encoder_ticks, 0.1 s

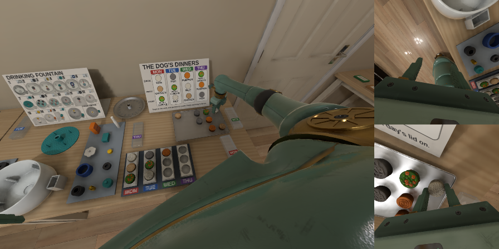R joints 46 46 -47 47 89 -87 6, 475 -511 29, -1 0 -100, 22 -98 0, 39. L joints 103 81 -125 112 -121 79 -146, 349 432 160, 0 0 -100, 40 -91 0, 69. Torso joints 459. Base. Camera 94 -40 638, 50 -32 -80, -54 -84 0
2567,2569,1513,2580,3058,1054,2112,39,3220,2973,627,3323,676,2942,382,69,459,0,0,2048

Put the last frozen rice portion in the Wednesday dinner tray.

2567,2576,1514,2593,3062,1045,2121,35,3220,2973,627,3323,676,2942,382,69,459,0,0,2048
